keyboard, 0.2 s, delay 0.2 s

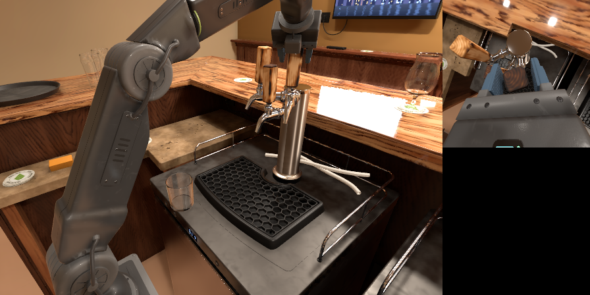R 181 95 643, 25 73 64, 93 0 -36, 51. Camera 523, -1 48 88, 100 3 0

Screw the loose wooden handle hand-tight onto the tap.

> q1 x21
